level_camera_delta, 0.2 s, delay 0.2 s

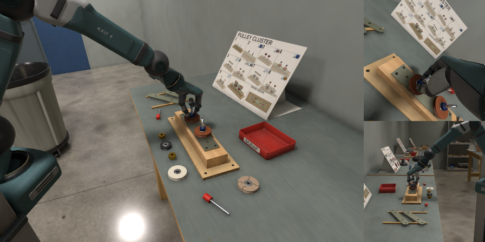R 8 413 746, 0 100 0, 91 0 42, 5, tips 15 33 124, 16 61 125, 6 45 62. Base. Camera 505, -3 51 86, 100 7 0

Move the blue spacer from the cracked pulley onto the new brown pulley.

R500500500500500500506t500495500i500506500m500500500 B500500500
